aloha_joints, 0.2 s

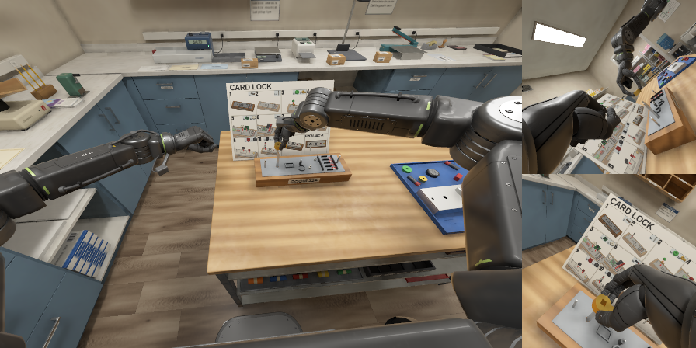R joints 102 40 -107 97 72 -50 64, 602 -104 167, -3 21 -98, 99 11 -1, 19, tips 12 22 104, 20 55 105, 6 52 105, -8 36 47, -18 35 43. L joints 82 51 -97 86 -2 31 77, 597 110 170, 29 -62 -73, -24 69 -68, 0, tips 29 -54 85, 17 -35 54, 4 -34 54, -8 -32 49, -19 -32 46. Torso joints 780. Base. Head -5 48. Camera 134 0 548, 66 -6 -75, -9 -100 0
[1.428, 0.883, -1.688, 1.502, -0.027, 0.534, 1.352, 0.00, 0.029, -0.054, 0.085, 0.017, -0.035, 0.054, 0.004, -0.034, 0.054, -0.008, -0.032, 0.049, -0.019, -0.032, 0.046, 1.781, 0.704, -1.861, 1.695, 1.258, -0.865, 1.124, 0.23, 0.012, 0.022, 0.104, 0.020, 0.055, 0.105, 0.006, 0.052, 0.105, -0.008, 0.036, 0.047, -0.018, 0.035, 0.043, 0.780, 0.000, 0.000, 0.000, -0.086, 0.838]

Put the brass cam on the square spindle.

[1.426, 0.886, -1.686, 1.500, -0.025, 0.539, 1.350, 0.00, 0.029, -0.055, 0.085, 0.017, -0.035, 0.053, 0.004, -0.034, 0.054, -0.008, -0.032, 0.050, -0.018, -0.031, 0.046, 1.782, 0.700, -1.860, 1.695, 1.257, -0.868, 1.127, 0.05, 0.014, 0.033, 0.101, 0.020, 0.048, 0.103, 0.006, 0.049, 0.104, -0.008, 0.035, 0.047, -0.018, 0.035, 0.043, 0.780, 0.000, -0.001, 0.000, -0.086, 0.838]
